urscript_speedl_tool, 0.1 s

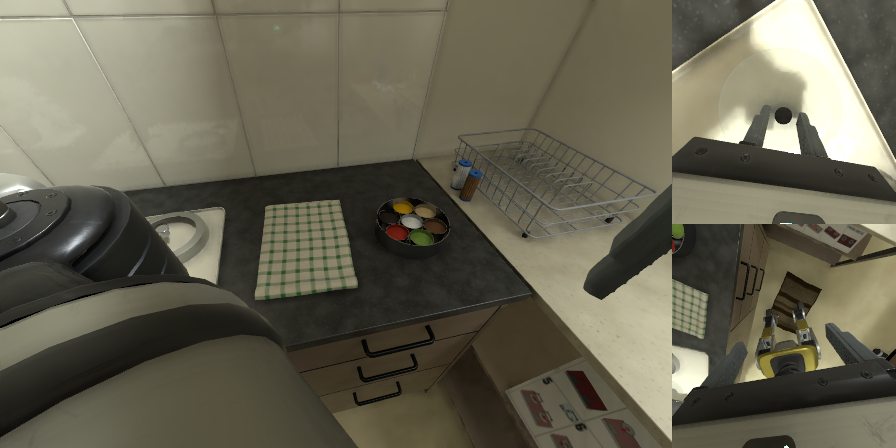R 204 125 46, 0 100 0, 70 0 -72, 110. L -673 471 406, -29 94 18, 54 0 84, 38. Base. Head 46 43. Camera 1363, 0 68 73, 100 0 0

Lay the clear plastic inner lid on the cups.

speedl(in_tool([0.000, 0.000, 0.000, 0.00, 0.00, 0.00]), a=5) # right
rq_move(0) # right
speedl(in_tool([-0.001, -0.010, 0.013, 0.00, 0.00, 0.00]), a=5) # left
rq_move(168) # left
set_base([0.000, 0.000, 0.00])
set_head([0.00, 0.00])
